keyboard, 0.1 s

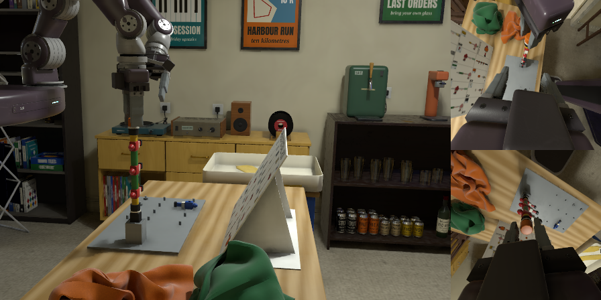R -218 148 1077, 0 100 0, -50 0 87, 34. L -206 96 1199, -7 77 -64, -99 0 11, 70. Base. Camera 466, 0 20 98, 100 -2 0

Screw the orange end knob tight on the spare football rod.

R> q5
